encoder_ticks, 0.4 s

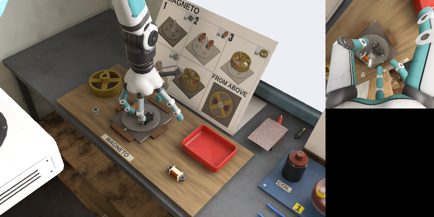R joints -11 50 111 -1 19 -168, 514 88 89, 0 -1 -100, -100 0 0, 68, tips 0 -53 147, 106 -34 134, 22 29 147, -21 30 147, -106 -34 133. Torso joints 849. Camera 40 -462 817, 49 50 -71, 70 -71 -1
1922,2620,3313,2036,2262,139,68,0,-53,147,106,-34,134,22,29,147,-21,30,147,-106,-34,133,849

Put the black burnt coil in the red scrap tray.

1921,2652,3297,2035,2244,141,68,0,-53,147,106,-35,134,21,29,147,-21,30,147,-106,-34,133,849
